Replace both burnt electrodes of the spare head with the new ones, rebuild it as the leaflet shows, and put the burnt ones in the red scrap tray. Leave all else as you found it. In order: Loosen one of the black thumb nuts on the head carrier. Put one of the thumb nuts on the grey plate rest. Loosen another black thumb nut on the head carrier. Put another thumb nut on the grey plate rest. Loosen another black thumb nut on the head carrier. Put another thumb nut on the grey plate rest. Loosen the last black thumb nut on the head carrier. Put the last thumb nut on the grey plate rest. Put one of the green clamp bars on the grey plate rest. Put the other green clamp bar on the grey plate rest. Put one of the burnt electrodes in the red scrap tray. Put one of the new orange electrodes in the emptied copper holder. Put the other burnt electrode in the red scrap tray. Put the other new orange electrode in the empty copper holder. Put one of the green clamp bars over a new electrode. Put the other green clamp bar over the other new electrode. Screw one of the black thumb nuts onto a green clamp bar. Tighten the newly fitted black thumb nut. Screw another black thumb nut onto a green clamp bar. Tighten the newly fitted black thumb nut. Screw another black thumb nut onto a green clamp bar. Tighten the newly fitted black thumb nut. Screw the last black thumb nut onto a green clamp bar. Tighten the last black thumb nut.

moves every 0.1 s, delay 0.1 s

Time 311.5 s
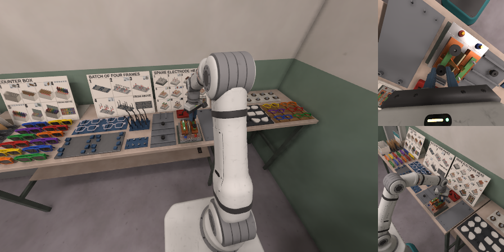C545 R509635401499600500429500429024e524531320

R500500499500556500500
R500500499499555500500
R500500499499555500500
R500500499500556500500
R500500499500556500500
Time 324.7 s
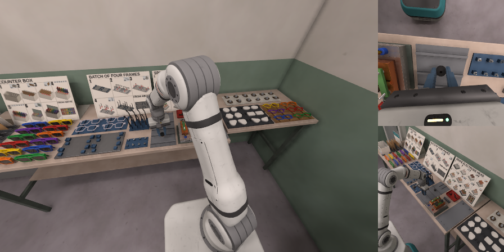C545 R462645378500600500405500469023e504531313

R511471501500443500500
R514475502500443500500
R518479504500443500500
R523483505500442500500
R529488505500442500500
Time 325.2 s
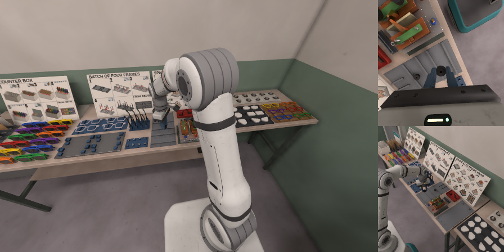C545 R468629379499600500485499401023e510527307

R534493506500442500500
R536498507501442500500
R536502507501442500500
R534505507500442500500
R531507506500445500500
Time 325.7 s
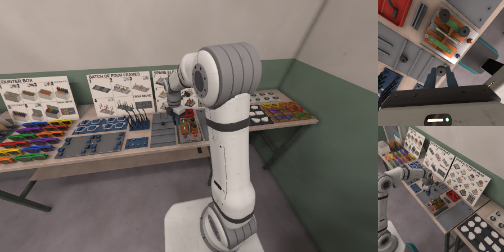C545 R483626381499600499573500432023e518524305

R521510504500456500500
R511510501501469500500
R504506500501484499500
hold
R500500500500499500500
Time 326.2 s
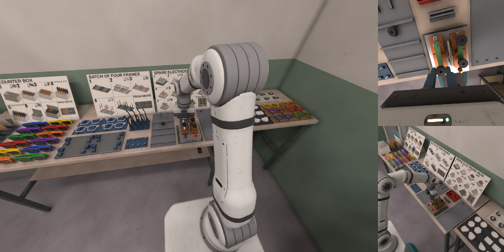C545 R496630383500600499600500505023e521524307

R500500500
hold
hold
hold
R500502500
R500504500
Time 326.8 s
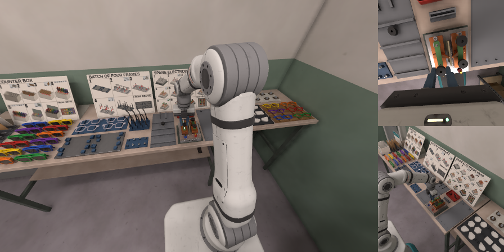C545 R496630383500600499600500506023e521524307

R499507500
R499507500
R500505500
hold
hold
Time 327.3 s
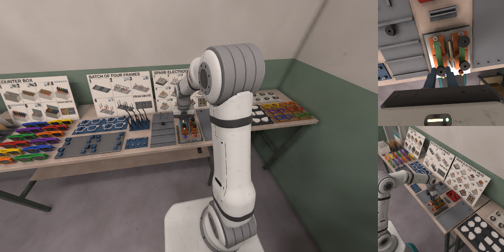C545 R495633383500600499600500506023e520525308

hold
R500504499
R500507499500504500500
R500505500500523500500
R500502499500543500500
R500502499499554500500
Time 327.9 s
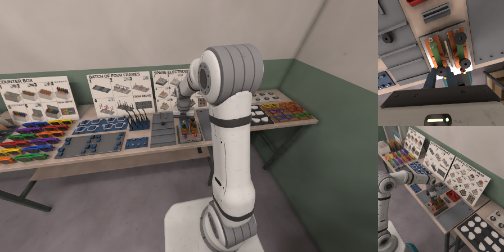C545 R495635383500600500599500483024e520525309

R500502499499556500500
R500502499500556500500
R500502499499556500500
R500502499499557500500
R500502499500557500500
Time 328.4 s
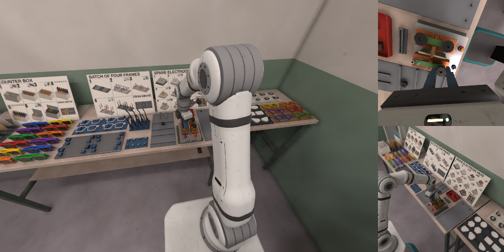C545 R495635384499600500547500412024e520525309

R500502499499556500500
R500502499499556500500
R500502499499556500500
R500502499499556500500
R500502499499557500500
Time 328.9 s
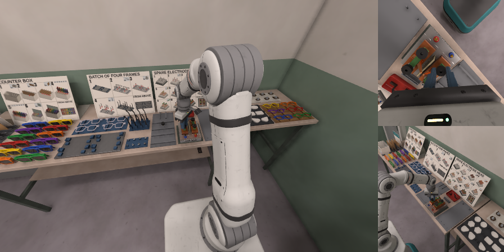C545 R495635384499600500440500420023e520525309

R500502499499557500500
R500502499499556500500
R500502499499556500500
R500502499499556500500
R500502499499556500500
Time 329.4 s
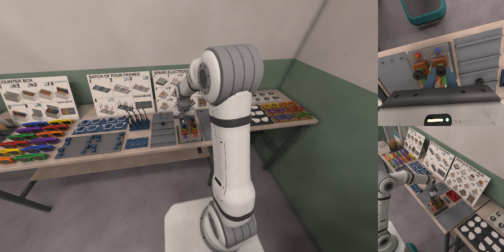C545 R496635384500600501401500510023e520525309

R500502499499556500500
R500502499500557500500
R500502499500557500500
R500501499499556500500
R500501499499556500500
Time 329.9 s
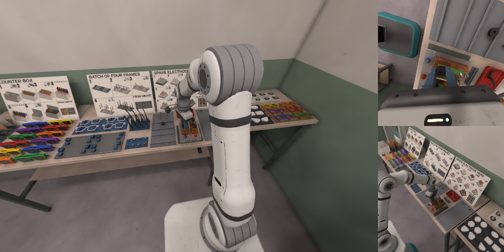C545 R496635384501600500449500586023e520525309

R500501499500556500500
R500501499500556500500
R500501499500556500500
R500501499500557500500
R500501499500553500514
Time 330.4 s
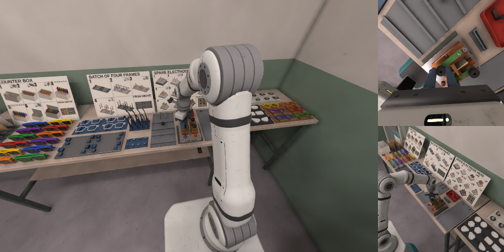C545 R496635383500600500555500583023e520525309

R500501499500533500507
R500501499500513500500
hold
hold
hold
R500500500500477500500
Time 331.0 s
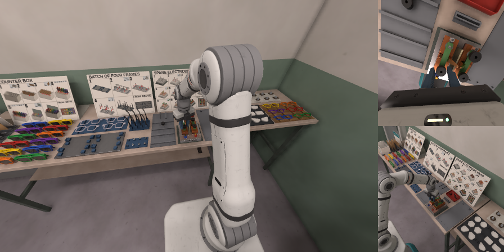C545 R496635383500600499584500555030e520525309

R500500500500454500500
R500500500500445500500
R500499500500445500500
R500499500500444500500
R500500500500444500500
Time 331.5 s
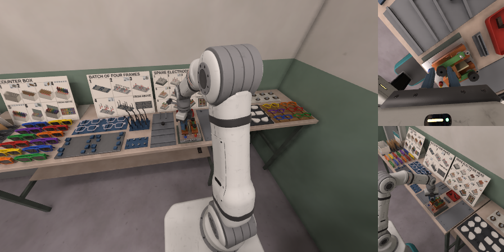C545 R496635383501600500526500597030e520525309

R500500500500445500500
R500500500499445500500
R500499500499444500500
R500500500500444501500
R500500500500445501500
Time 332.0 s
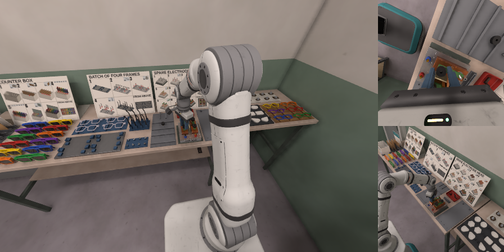C545 R496635383501600500430501572030e520526309

R500500500500445500500
R500500500500444500500
R500499500500444500500
R501499500500445500500
R500500500500445500500
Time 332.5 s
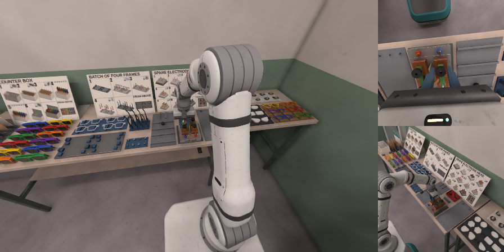C545 R496635384500600500403500477030e520526309

R500500499500444500500
R500499499500444500500
R500499500500444500500
R500499500500445501500
R500500500500445501500
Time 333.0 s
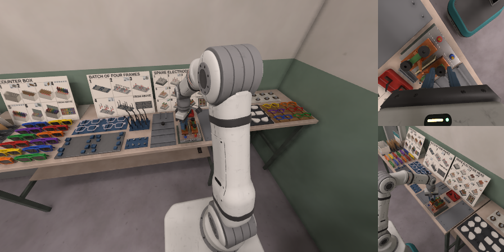C545 R495635384500600500460500408030e520526309

R500500500500444500500
R500500500501444500500
R500500500500445500500
R501499500500445500500
R500499500500444500500
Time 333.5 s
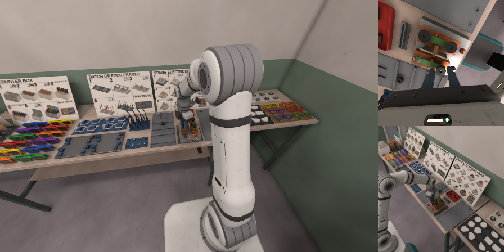C545 R495635383500600499566500424030e520525309

R500499500500444501500
R500500500500448501490
R500500500500468500500
R500500500500488500500
hold
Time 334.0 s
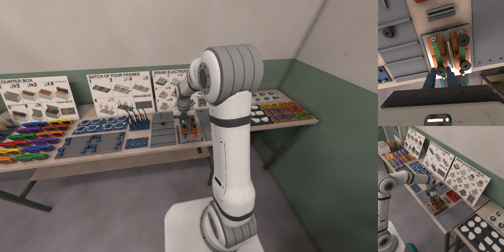C545 R495635383500600499600500504025e520526309

R500500499500504500500
R500500499500523500495
R500500499500544500500
R500500500500554500500
R500500500500555500500
